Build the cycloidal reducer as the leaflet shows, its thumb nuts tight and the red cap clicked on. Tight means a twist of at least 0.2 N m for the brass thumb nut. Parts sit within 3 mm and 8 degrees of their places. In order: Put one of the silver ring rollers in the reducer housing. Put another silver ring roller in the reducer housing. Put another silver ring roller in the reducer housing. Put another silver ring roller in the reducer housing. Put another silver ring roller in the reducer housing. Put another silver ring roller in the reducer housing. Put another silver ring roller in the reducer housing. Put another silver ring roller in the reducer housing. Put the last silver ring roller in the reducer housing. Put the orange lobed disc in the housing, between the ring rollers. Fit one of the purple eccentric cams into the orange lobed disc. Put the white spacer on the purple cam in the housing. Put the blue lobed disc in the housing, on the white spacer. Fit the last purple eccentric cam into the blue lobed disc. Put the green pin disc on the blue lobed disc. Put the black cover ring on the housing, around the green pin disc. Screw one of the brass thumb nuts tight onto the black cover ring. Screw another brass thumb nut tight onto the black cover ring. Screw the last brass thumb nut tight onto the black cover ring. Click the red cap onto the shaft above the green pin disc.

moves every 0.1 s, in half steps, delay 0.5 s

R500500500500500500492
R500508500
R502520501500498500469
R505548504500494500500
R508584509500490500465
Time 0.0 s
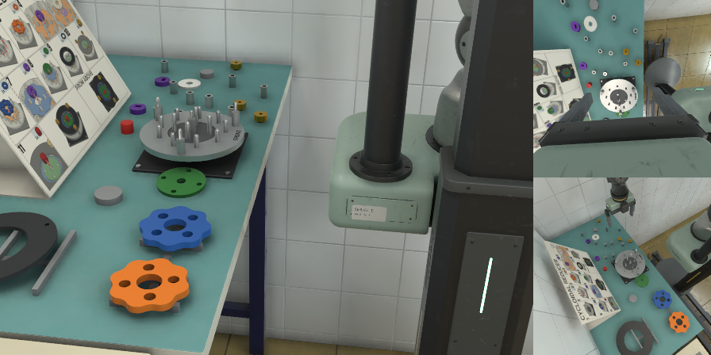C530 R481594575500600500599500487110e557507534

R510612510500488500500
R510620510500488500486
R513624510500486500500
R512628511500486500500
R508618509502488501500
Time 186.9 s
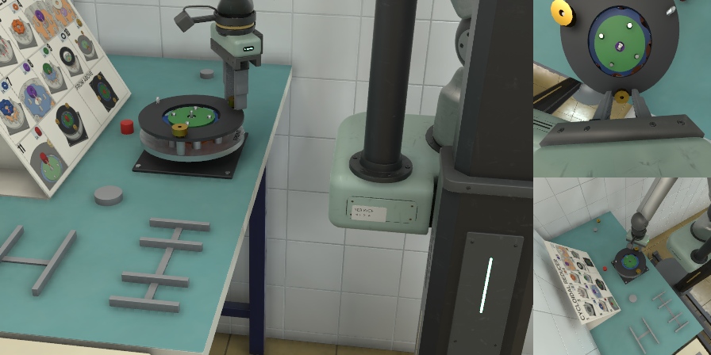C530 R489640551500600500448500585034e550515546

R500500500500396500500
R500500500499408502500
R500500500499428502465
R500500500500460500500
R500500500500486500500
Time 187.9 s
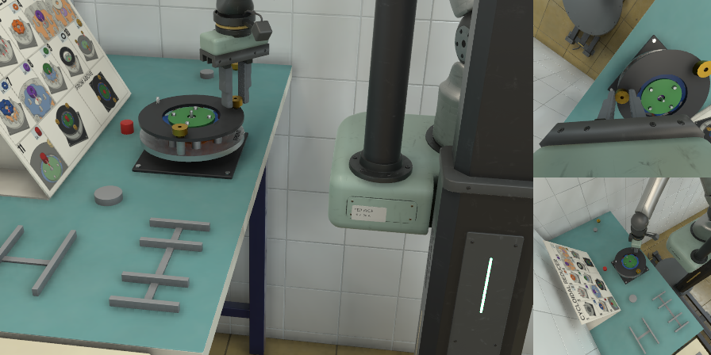C530 R489640551500600500421500439023e557523565

R502500501501588498500
R502500501501602498500
R502500501501608498500
R502500501501610498500
R502500501501608498500
R502500501501608498500
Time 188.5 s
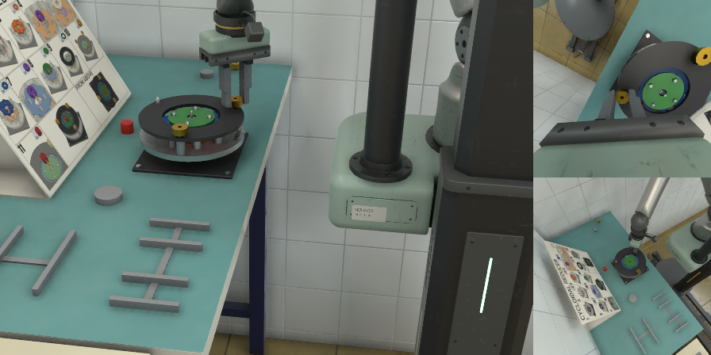C530 R489640551500600500409500458023e556522562

R502500501501608498500
R502500501500610500500
R502500501500610500500
R502500501500608497500
R502500501498608499500
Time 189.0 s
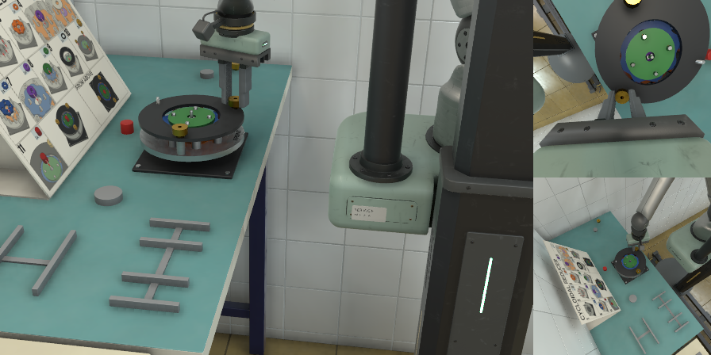C530 R489640551500600500416500554023e552516551

R502500501500608500500
R502500501500608500500
R502500501500610500500
R502500501500608500500
R502500501500608500500
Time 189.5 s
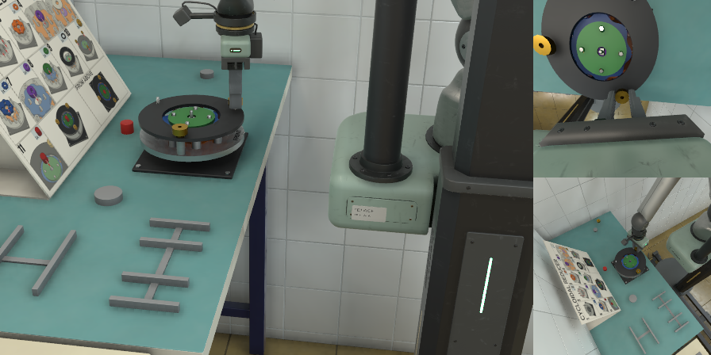C530 R489640551500600500504500600023e548513542

R502500501500608500500
R502500501500608500500
R502500501500610500500
R502500501500608500500
R502500501500608500500
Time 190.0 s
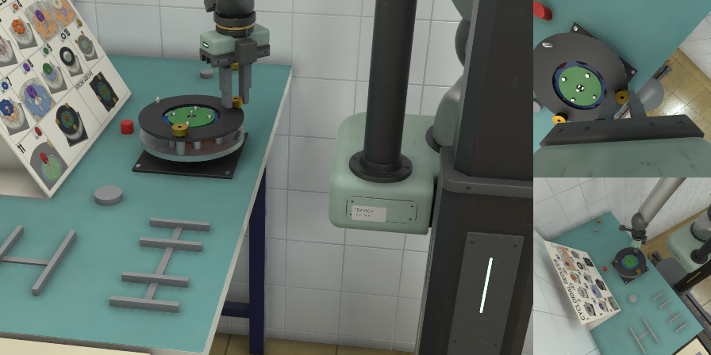C530 R489640551500600500588500548023e544512534

R502500501500608500500
R502500501500608500500
R502500501500606500500
R502500501500594500500
R502500501500574500511
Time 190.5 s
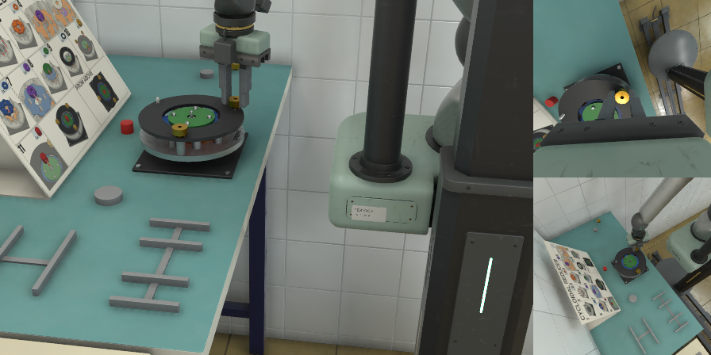C530 R489640551500600500586500448023e541512526

R502500501500542500500
hold
hold
R500500500501494498500
R500500500501468498500
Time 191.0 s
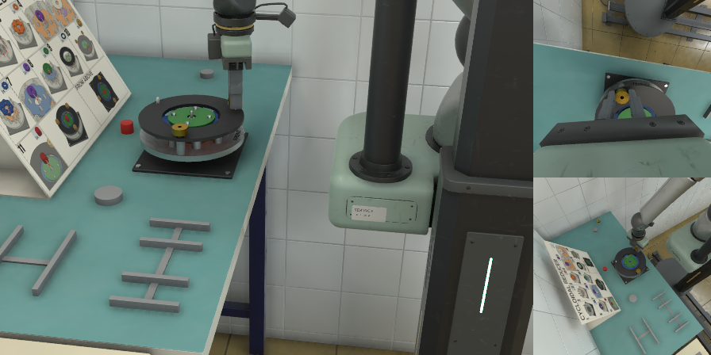C530 R489640551500600500504500400023e538512520

R500500500500440500500
R500500500499416502500
R500500500500398500500
R500500500500392500500
R500500500500392500500
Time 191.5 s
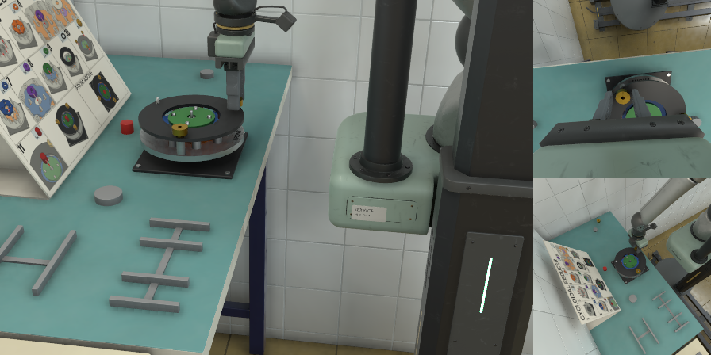C530 R489640552500600500487500401034e537512518

R500500500500392500500
R500500500500390500500
R500500500500390500500
R500500500498390499500
R500500500498392499500
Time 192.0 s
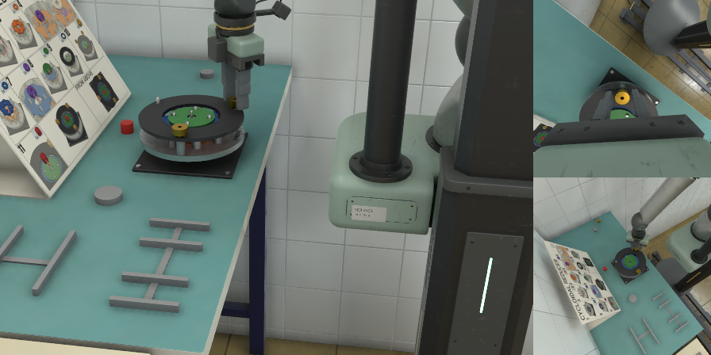C530 R489640551500600500563500422034e540512524

R500500500500392500500
R500500500500390500500
R500500500500392500500
R500500500500392500500
R500500500500392500500
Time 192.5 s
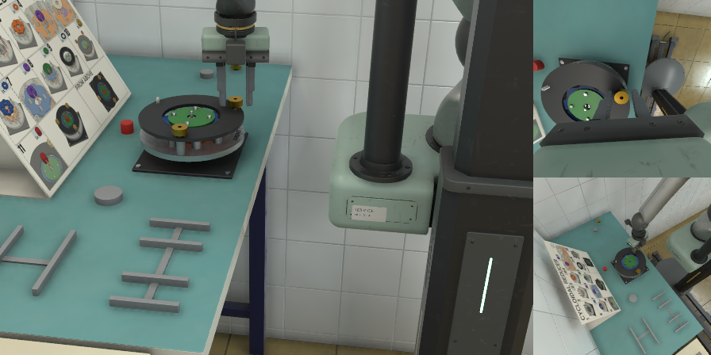C530 R489640551500600500599500515034e543512531

R500502500500392500500
R500502500500390500500
R500500500500390500500
R500498500500392500500
R500500500500392500500
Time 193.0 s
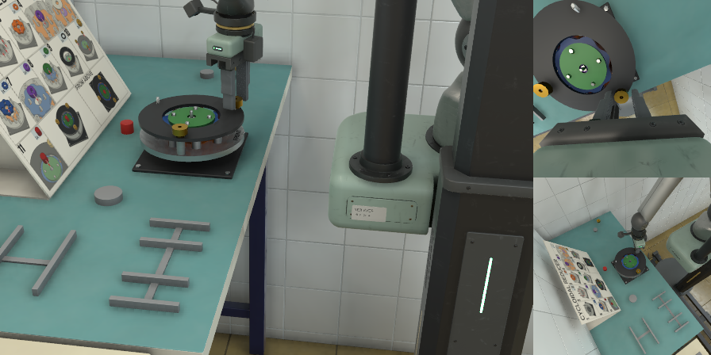C530 R489640551500600500537500593034e547513539

R500500500500392500500
R500500500500392500500
R502500501500390500500
R500502500500390500500
R500502500500394500500
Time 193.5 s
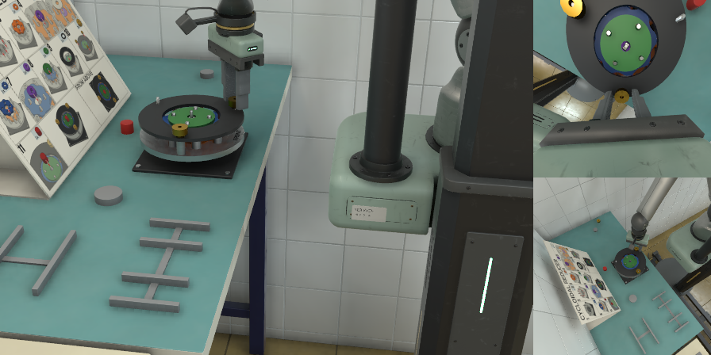C530 R489640551500600500438500579034e550515548

R500500500500408500500
R500500500500428500466
R500500500500458500500
hold
hold
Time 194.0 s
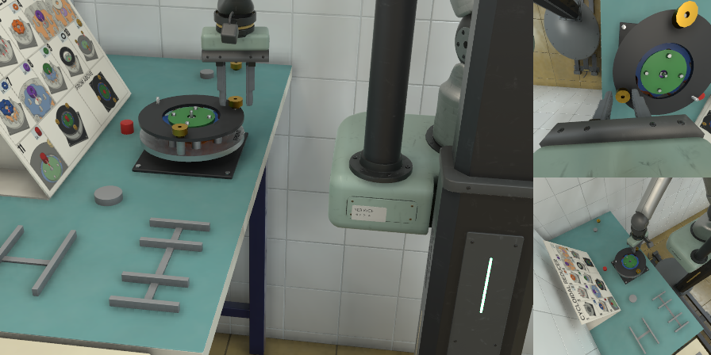C530 R489640551500600500401500486034e555520559

hold
hold
R504500501500532500500
R504500501500564500500
R504500501500588500500
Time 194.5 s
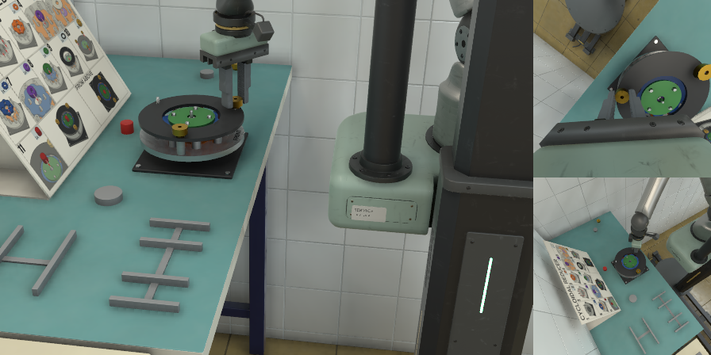C530 R488640551500600500423500436023e557524565

R504500501500604500500
R504500501500612500500
R504500501498614499500
R504500501498612499500
R504500501501612498500
R502500501501614498500
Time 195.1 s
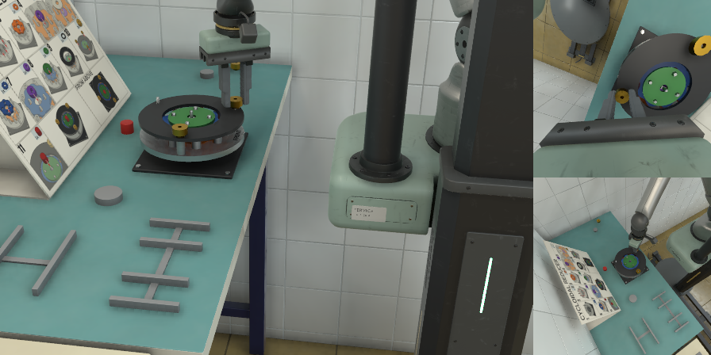C530 R489640551500600500404500471023e555521560

R502500501500614497500
R502500501498612499500
R502500501500612500500
R502500501500612500500
R502500501500610500500
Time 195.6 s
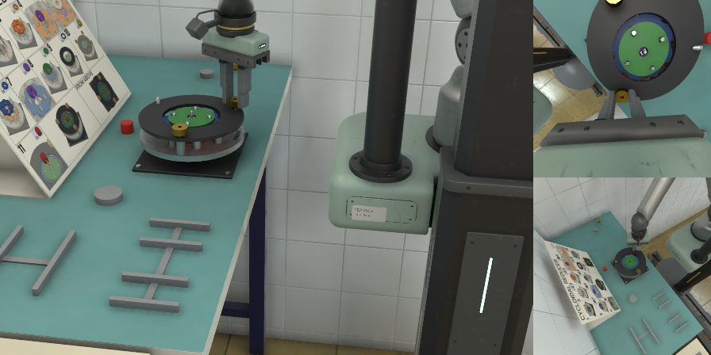C530 R489640551500600500426500568023e551516549

R503500502500610500500
R503500502500612500500
R503500502500612500500
R503500502498612499500
R503500502498612499500
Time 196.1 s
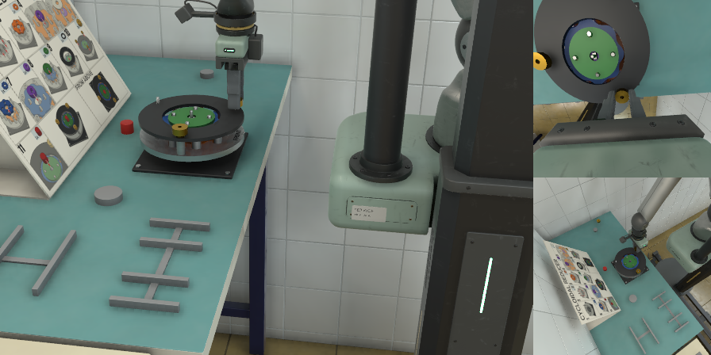C530 R489640551500600500523500597023e547513540

R503500502501610498500
R503500502501610498500
R503500502501612498500
R503500502501612498500
R505500504500612500500
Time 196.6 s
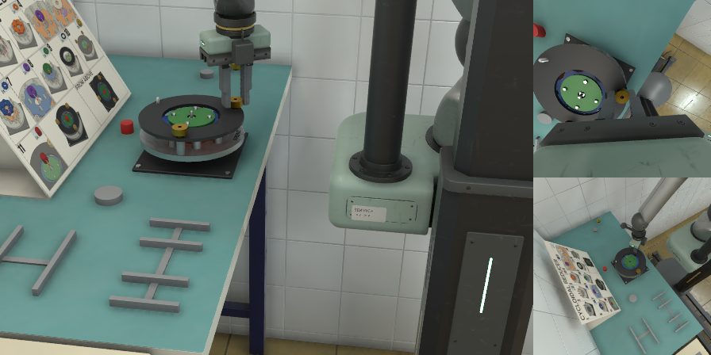C530 R489640551500600500595500530023e544512532

R505500504500612500500
R505500504500608497500
R503500502500594497500
R503500502500576500511
R503500502500546500500
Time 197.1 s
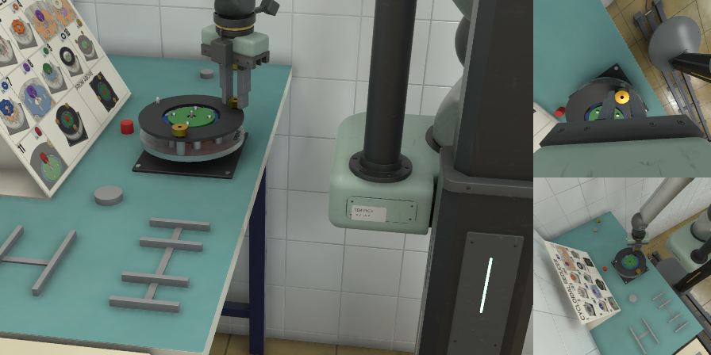C530 R488640551500600500574500433023e540512525

hold
R500500500
R500500500501494498500
R500500500500470500500
R500500500500440500500
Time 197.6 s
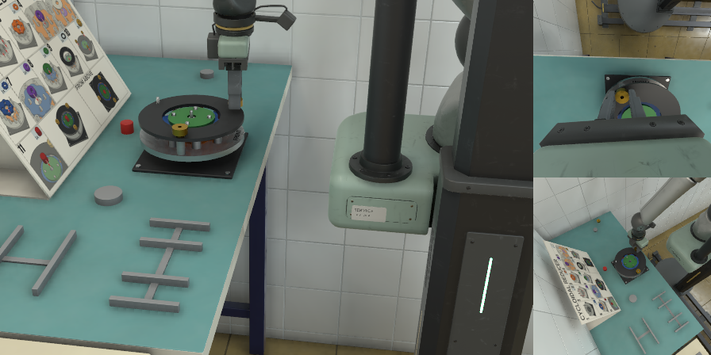C530 R489640551500600500493500400031e537512519

R502500501500414500500
R500500500500398500500
R500500500500392500500
R500500500500390500500
R500500500500390500500
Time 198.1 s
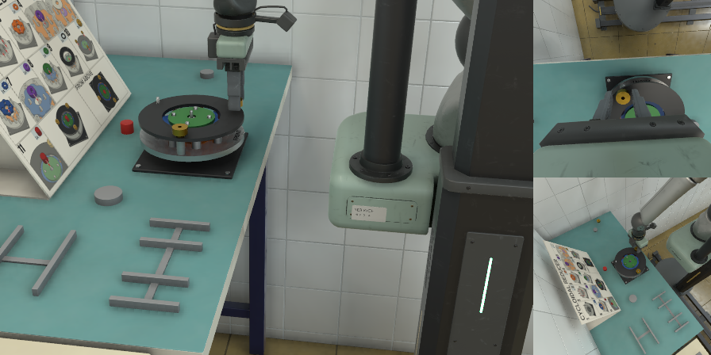C530 R489641551500600500495500400034e537512519

R500500500498390499500
R500500500498390499500
R500500500500390500500
R500500500500390500500
R500500500500390500500
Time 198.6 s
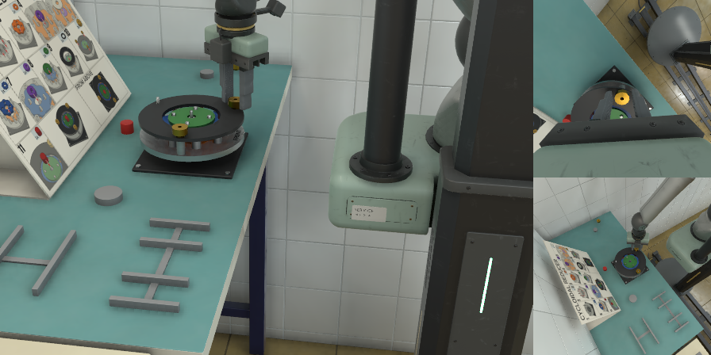C530 R489641551500600500578500438034e540512526

R500500500500390500500
R501500498498392499500
R500500500498392499500
R499500502500390500500
R500500500500390500500
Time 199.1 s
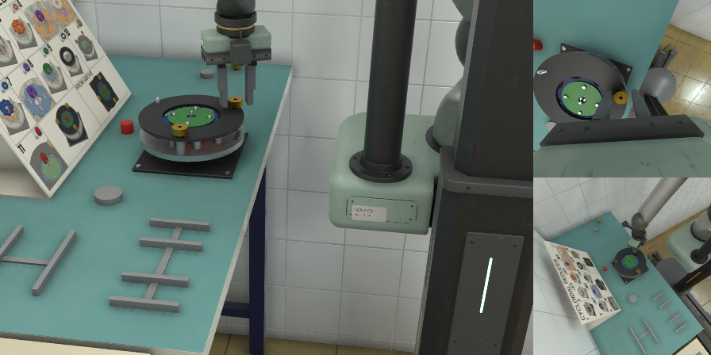C530 R489640551500600500593500537034e544512533

R501500498500390500500
R500500500499390502500
R500500500500390500500
R500502500500390500500
R500500500500390500500
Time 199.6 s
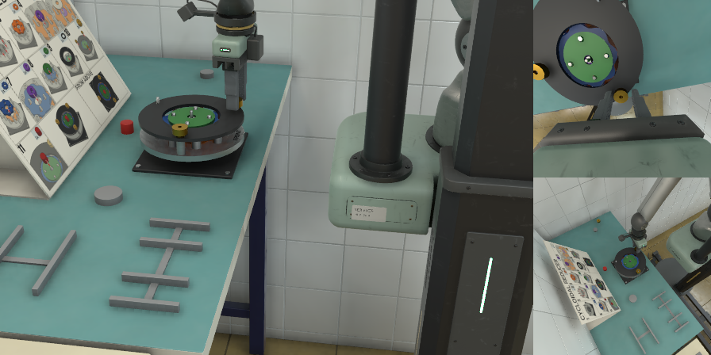C530 R489640552500600500514500599034e547513541

R500500500500390500500
R500500500500390500500
R500500500500392500500
R500500500500394500500
R500500500500406500500
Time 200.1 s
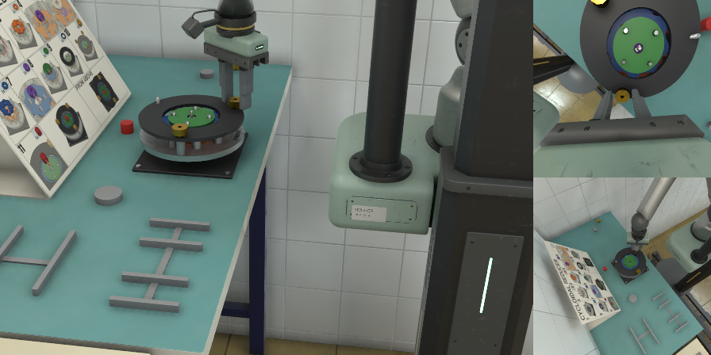C530 R489640551500600500421500561034e551516550

R500502500500426500466
R500502500500458500500
R502500501
hold
hold
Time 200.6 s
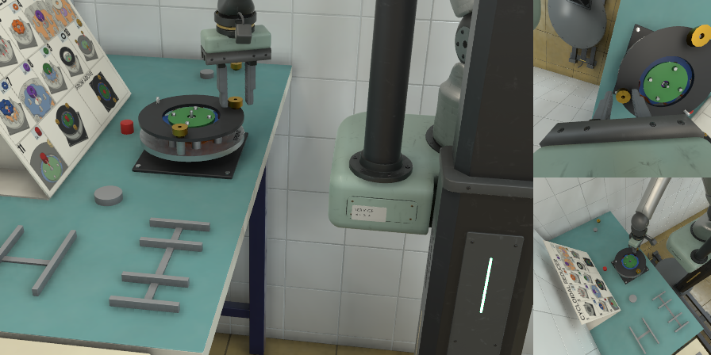C530 R489640551500600500407500463034e556521561

hold
R503500502498530499500
R503500502498564499500
R505500504498590499500
R505500504501606498500
R505500504501612498500
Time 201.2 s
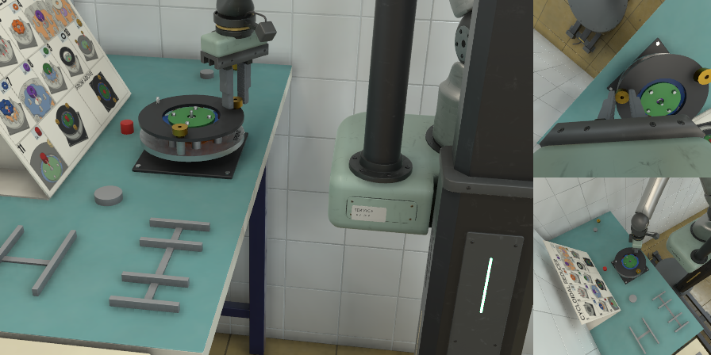C530 R489640551500600500426500433023e557524565

R505500504501614498500
R505500504500614497500
R505500504500614497500
R505500504500614497500
R505500504500614497500
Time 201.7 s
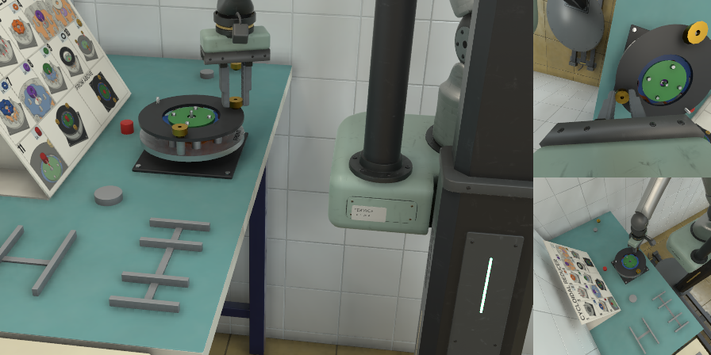C530 R489640551500600499401500487023e555520559

R505500504500614497500
R505500504500614497500
R505500504500614497500
R505500504500614497500
R505500504500614497500
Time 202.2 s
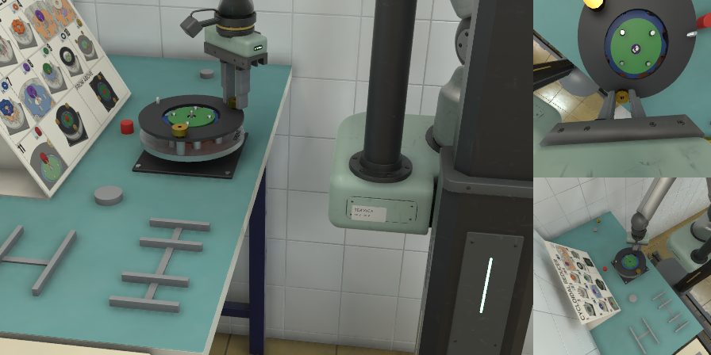C530 R489640551499600499439500579023e550515548

R505500504500614497500
R505500504500614497500
R505500504500614497500
R505500504500614497500
R505500504501616498500
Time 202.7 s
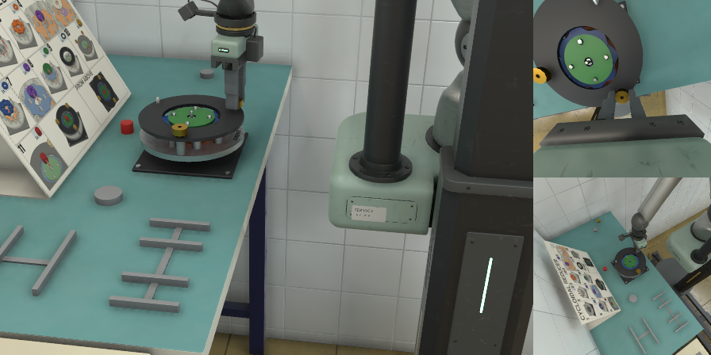C530 R489641551499600500538501592023e546513539

R505500504501616498500
R505500504500614497500
R505500504500614497500
R505500504500614497500
R505500504500614497500
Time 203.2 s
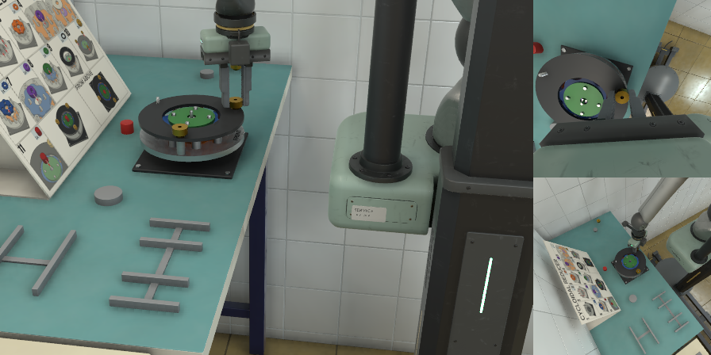C530 R489641551500600499599501513023e543512531

R505500504500612497500
R505500504500598497500
R505500504501578498511
R505500504501546498500
hold
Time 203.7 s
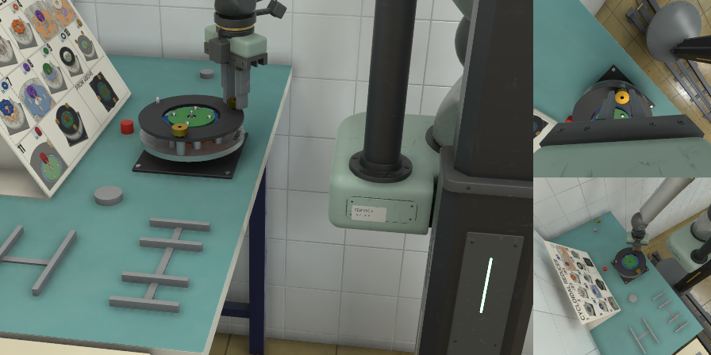C530 R489641551499600499560500420023e540512524

hold
R498500499500496500500
R498500499500472500500
R499500502500442500500
R500498503500414500500
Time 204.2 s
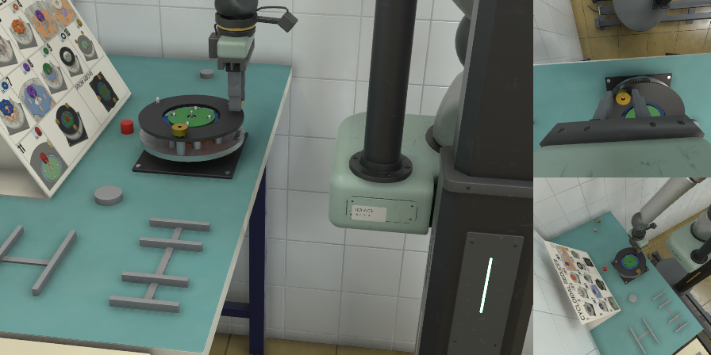C530 R489641552500600500488500401034e537512519

R500500500500398500500
R500500500500392500500
R500500500500390500500
R500500500498390499500
R500500500498390499500
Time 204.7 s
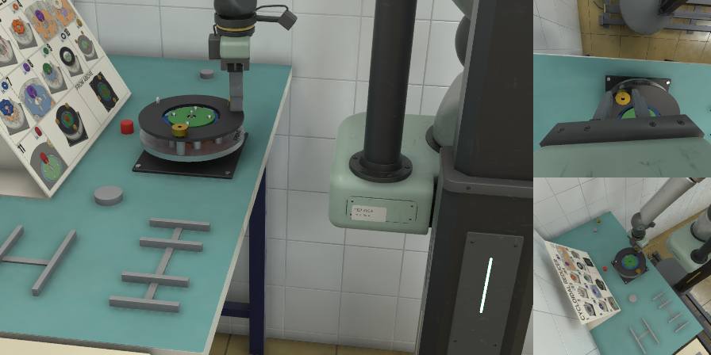C530 R489641552500600500509500400034e537512520

R500500500499390502500
R500500500499390502500
R500500500500392500500
R500500500500392500500
R501500498500390500500
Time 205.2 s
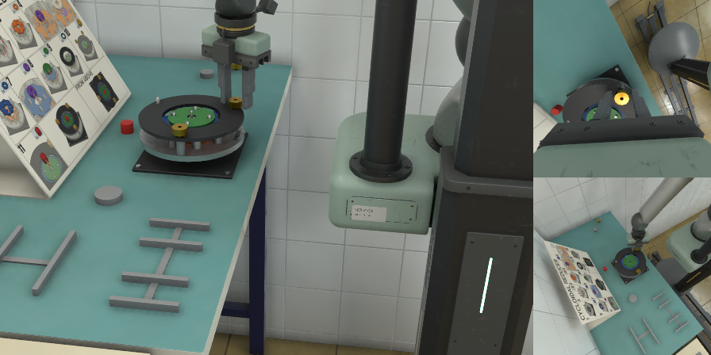C530 R489641552501600500590500456034e541512527

R500500500500390500500
R500500500498390499500
R500500500498390499500
R500500500499390502500
R500500500499390502500
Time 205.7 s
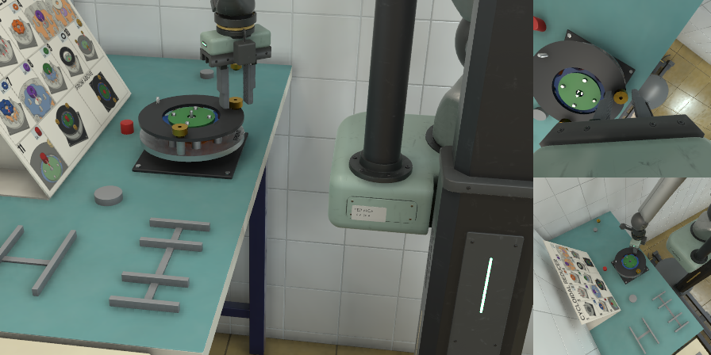C530 R489641552500600500583500555034e544512535

R500500500500390500500
R500502500500390500500
R500502500500392500500
R500500500499392502500
R500500500499390502500
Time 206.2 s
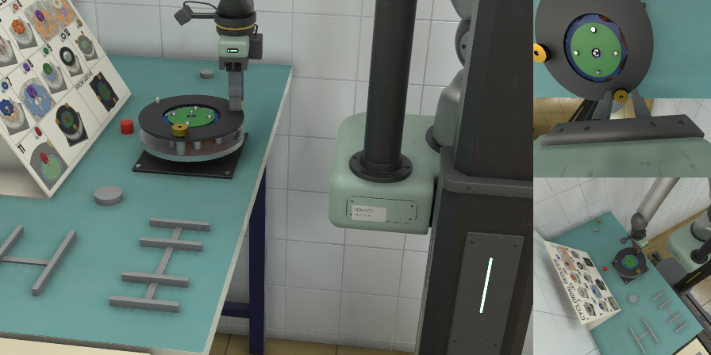C530 R489641552500600499493501600034e548514543

R502500501500390500500
R500500500500390500500
R500500500499392502500
R500500500499406502500
R500500500500426500466
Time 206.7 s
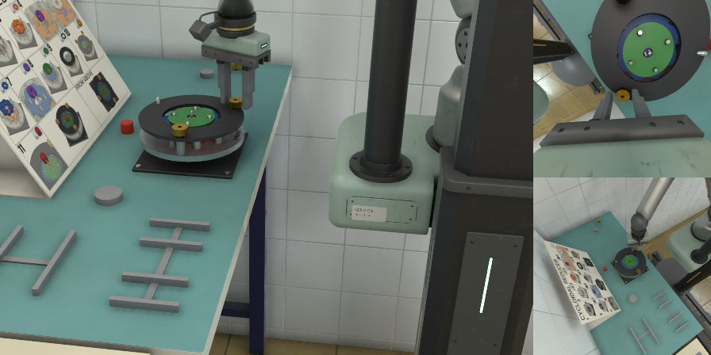C530 R489641552500600499410501544034e552517553

R498500499500458500500
hold
hold
hold
hold
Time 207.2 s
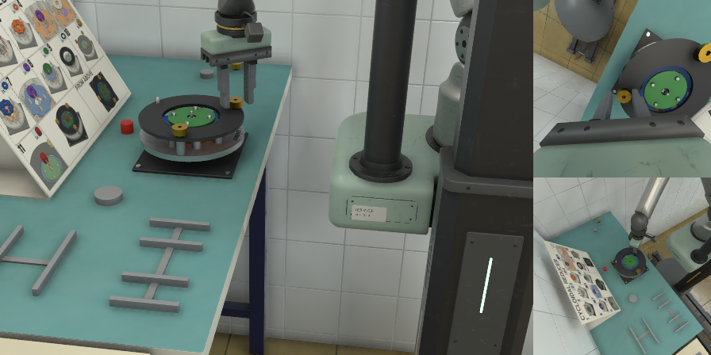C530 R489641552500600499415500448034e557523564

R505502504501534498500
R505502504503570500500
R505502504503596500500
R505502504501612498500
R505502504501618498500
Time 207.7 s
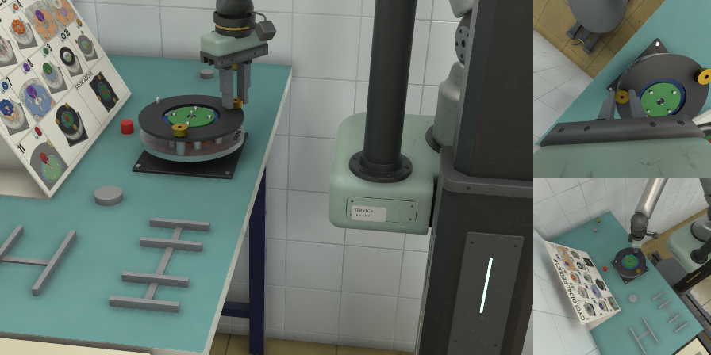C530 R489640551500600499426500432023e557525566

R505502504501620498500
R505502504501620498500
R505502504501620498500
R505502504501620498500
R505502504501620498500
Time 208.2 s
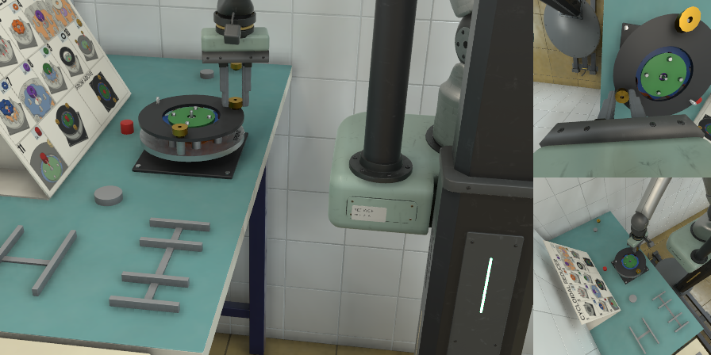C530 R489641551500600500400500502023e554520558

R505502504501622498500
R505502504498622499500
R505502504498620499500
R505502504501620498500
R505502504501620498500
